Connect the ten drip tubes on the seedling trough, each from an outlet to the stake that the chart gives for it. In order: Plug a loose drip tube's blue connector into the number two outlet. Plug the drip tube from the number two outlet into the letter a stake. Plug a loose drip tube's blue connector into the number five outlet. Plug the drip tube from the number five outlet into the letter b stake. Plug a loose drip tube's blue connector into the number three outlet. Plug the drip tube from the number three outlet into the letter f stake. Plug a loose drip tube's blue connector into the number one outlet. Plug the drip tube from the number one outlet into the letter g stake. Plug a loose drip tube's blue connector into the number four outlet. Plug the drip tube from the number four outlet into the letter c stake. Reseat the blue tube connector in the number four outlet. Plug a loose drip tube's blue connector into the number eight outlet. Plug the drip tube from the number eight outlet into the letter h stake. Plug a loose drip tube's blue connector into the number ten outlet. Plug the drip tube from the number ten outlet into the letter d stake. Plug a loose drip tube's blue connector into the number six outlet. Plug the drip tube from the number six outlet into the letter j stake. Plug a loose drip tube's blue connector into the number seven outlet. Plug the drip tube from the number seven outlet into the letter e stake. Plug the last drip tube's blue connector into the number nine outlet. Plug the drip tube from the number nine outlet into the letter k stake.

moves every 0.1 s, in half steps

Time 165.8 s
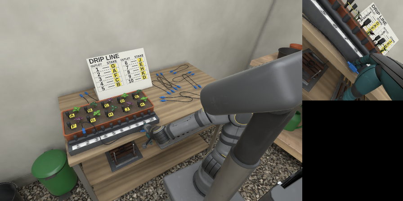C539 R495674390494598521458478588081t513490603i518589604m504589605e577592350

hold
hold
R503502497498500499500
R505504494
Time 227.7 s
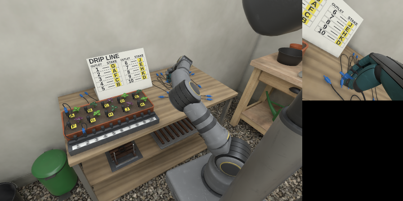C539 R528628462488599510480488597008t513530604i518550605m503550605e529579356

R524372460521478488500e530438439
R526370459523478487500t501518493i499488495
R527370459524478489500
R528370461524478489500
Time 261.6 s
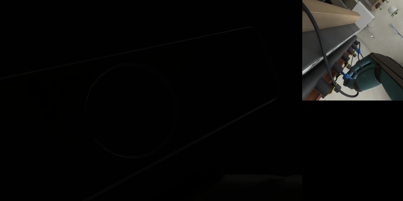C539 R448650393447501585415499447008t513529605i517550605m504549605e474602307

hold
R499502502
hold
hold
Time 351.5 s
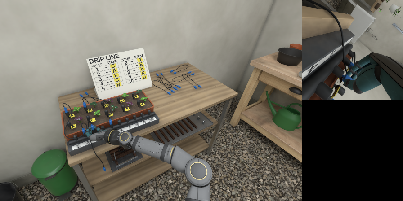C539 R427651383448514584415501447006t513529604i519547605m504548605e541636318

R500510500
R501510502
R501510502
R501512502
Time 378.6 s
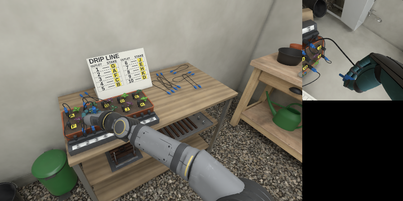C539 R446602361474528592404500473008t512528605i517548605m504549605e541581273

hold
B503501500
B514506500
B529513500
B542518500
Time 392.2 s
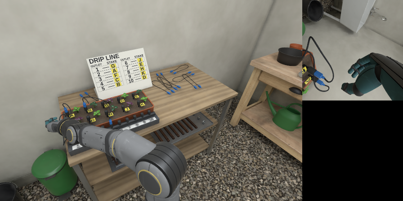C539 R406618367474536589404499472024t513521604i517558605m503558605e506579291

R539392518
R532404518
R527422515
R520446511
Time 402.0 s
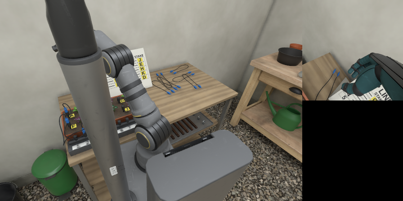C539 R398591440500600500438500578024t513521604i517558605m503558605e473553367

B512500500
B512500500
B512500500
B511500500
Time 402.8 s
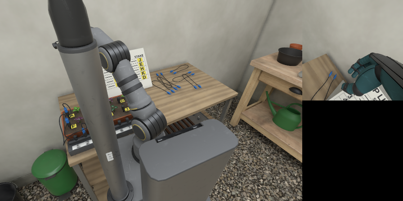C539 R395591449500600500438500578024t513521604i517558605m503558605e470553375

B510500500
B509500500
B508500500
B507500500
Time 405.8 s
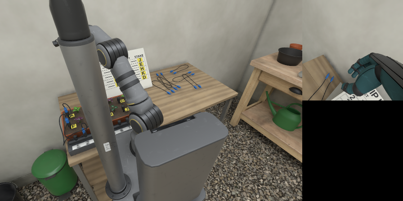C539 R392591455500600500438500578024t513521604i517558605m503558605e467553381

R497528511501498502500t500499500i500501500
R491552519503494503500
R487572527503492503500t500498500i500502500m500502500
R484590532504490505500
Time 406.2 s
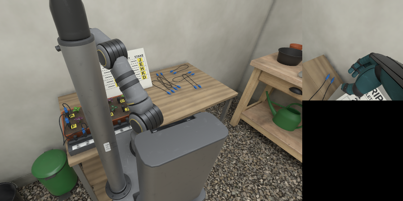C539 R391599457499600501436498576027t513519604i517559605m503559605e466554383

R482602537504490505500t500498500i500502500m500502500
R480610539506488505500
R479614542506488505500t500498500i500502500m500502500
R477614542506488507500
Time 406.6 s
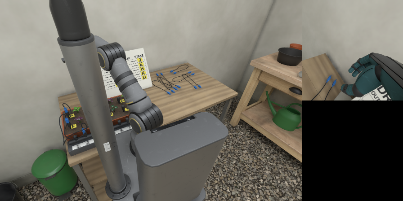C539 R387615463497600504431495572031t513518604i517561605m503561605e464559388

R476614545506488507500t500498500i500502500m500502500
R477614542506490507500t500498500
R479614542506490505500
R480614539504492505500
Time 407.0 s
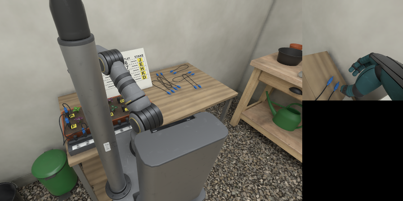C539 R383632469494600506427491568034t512516604i517563605m503563606e461567395

R482616537503494503500
R482616532
R484616530
R485612527501498502500
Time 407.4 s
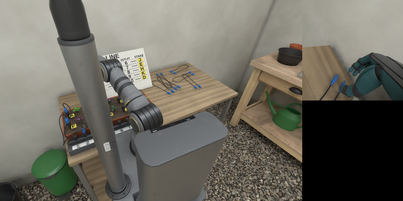C539 R381650474493600507426490567035t512516604i517563605m503563606e457580401

R484604525
R487586520
R489566514
R494542508
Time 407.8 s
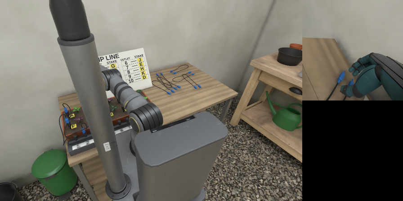C539 R378663477492599506426490566035t512516604i517563605m503563606e455593405

hold
hold
R501500502
hold
hold
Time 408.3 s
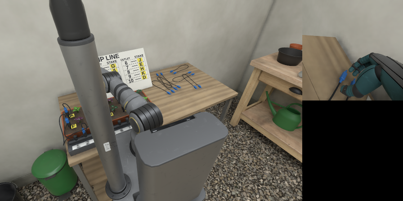C539 R378665478492599507426489566035t512516604i517563605m503563606e454597405

hold
R500504500
R500508500
R500514500
R500516500
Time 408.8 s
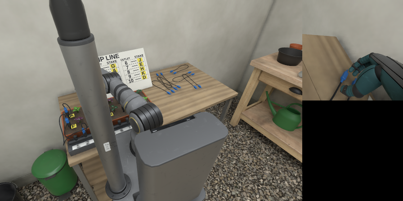C539 R378666478492599507426490566035t512516604i517563605m503563606e454598405

R500516500502500499500
R500514500
R502514499
R502514499
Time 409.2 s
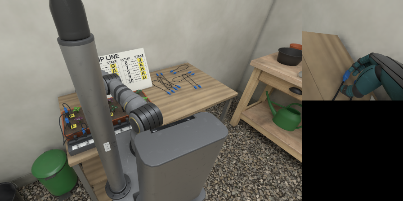C539 R378669478492599507426489566035t512516604i517563605m503563606e454599405

R502514499
R502512499
R500510500
hold
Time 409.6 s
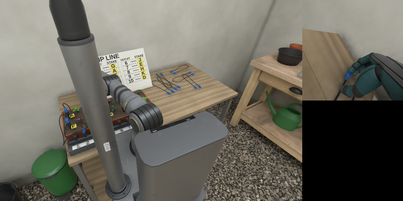C539 R378671478492599508426489566035t512516604i517563605m503563606e454601405

R501506502
R502504501
R502504501
R502498499
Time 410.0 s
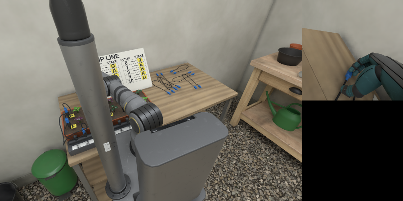C539 R378671478492599508426489566034t512516604i517563605m503563605e453602405

Rm500501500
R502498499
Rm501501500
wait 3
R505500494498500501500m499500500
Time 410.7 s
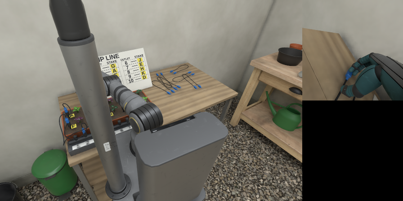C539 R378671478492599508426489566035t512516604i517563605m504564605e453601405

R510500485495500497500
R514500477494500495500
R516500470492502494500
R516500468494502493500m500499500
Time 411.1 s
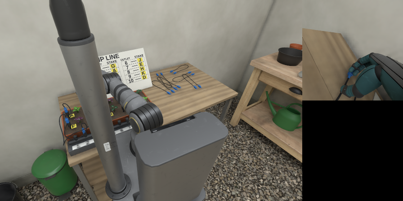C539 R379671475494600505426492566035t512516604i517563605m503564605e454597405

R516502468491502492500
R514498469493502492500
R516498468493500492500
R516498468493500492500
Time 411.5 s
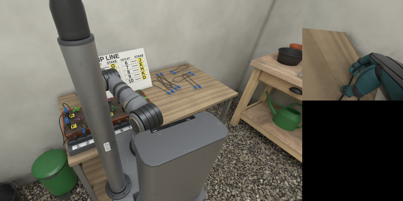C539 R381672470498600502426497567035t512516604i517563605m503563605e453592403

R516498468494502493500
R516500468491502492500
R514500469492502494500
R514500469491502492500
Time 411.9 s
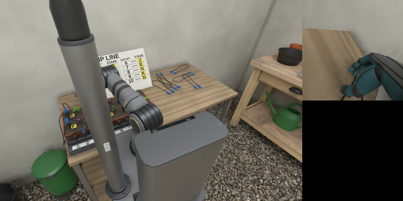C539 R383672465502600498427502568035t512516604i517563605m503563605e453587401

R516500468493502492500
R516500468493500492500
R516500468493500492500
R516500468491500492500
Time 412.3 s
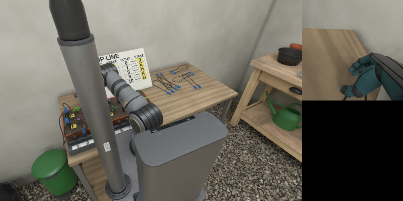C539 R385672460506600495427508568035t512516604i517563605m503563605e453584399

R516500468494502493500
R516500468494502493500
R516500468494502493500
R516500468491502492500
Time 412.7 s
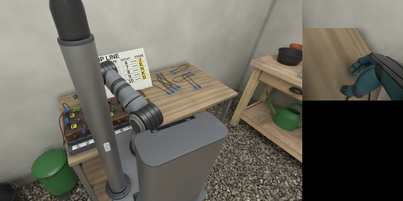C539 R388672455509599491428512568035t512516604i517563605m503563605e453580397

R516500468491502492500
R514500471491502492500
R516502468493500492500
R514500469494500493500
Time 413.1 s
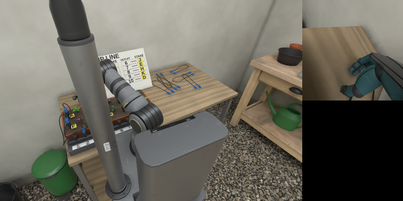C539 R390672450513598487429518568035t512516604i517563605m503563605e452578396

R516500468494500493500
R516500468492502494500
R516502468491502492500
R512500476
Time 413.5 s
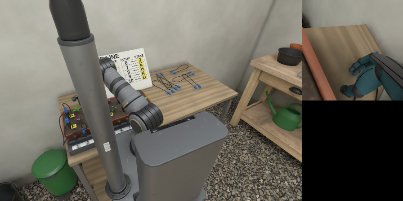C539 R392672445516597484430523568035t512516604i517563605m503563605e452576394

hold
hold
R503500497
hold
Ri501500500
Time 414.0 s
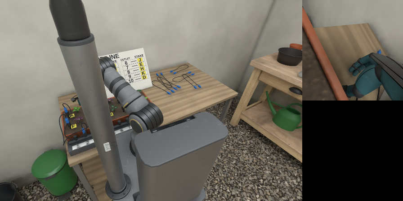C539 R393672443518597482431525568035t512516604i517563605m503563605e452575393

hold
R499490504
R496476509
R489464528503500503500
R481458547509498510500
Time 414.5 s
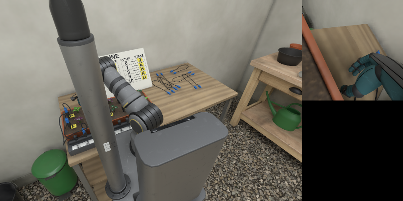C539 R393671444518597482431525568035t512516604i518563605m503563605e453574393

R469466574515496516500i499500500
R462478590521496523500
R459488604527494528500
R459494608528494531500
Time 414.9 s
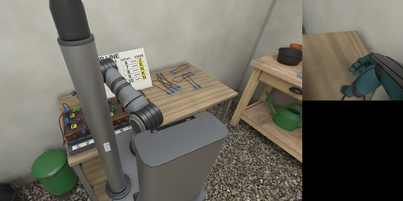C539 R387666456509599491428512568035t512516604i517563605m503563605e453578397

R460500605527494530500
R463504602524496526500
R470512588518498520500
R475518570
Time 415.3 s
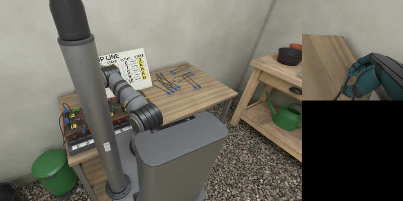C539 R380666472495600504425494566035t512516604i517563605m503563605e455590403

R484516546
R491512526
hold
hold
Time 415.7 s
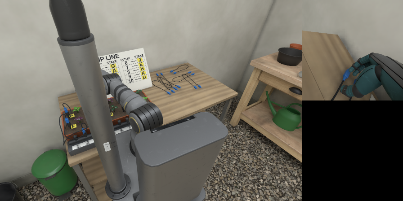C539 R378669478493600506425490566035t512516604i517563605m503563605e454599405

R501500502501500502500
hold
hold
R500502500
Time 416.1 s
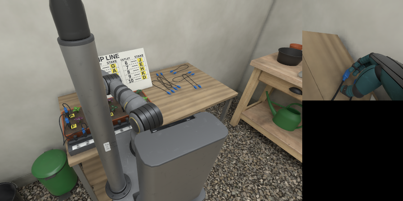C539 R378669478492599507426490566035t512516604i517563605m503563605e454600405

R496504499502502501500
R496508499
R498510499
R502510499
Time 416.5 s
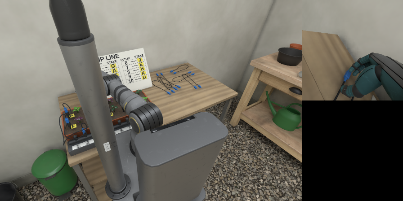C539 R377670478492599507426489566035t512516604i517563605m503563605e453601405

R502510499
R502508499
hold
hold
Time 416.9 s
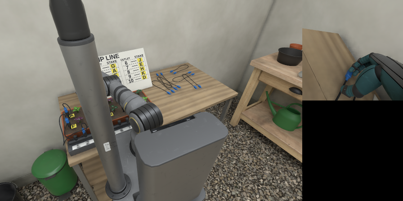C539 R377671478492599508426489567035t512516604i517563605m503563605e453601405

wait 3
R502502499m501501500
hold
hold
Rm500500501
hold
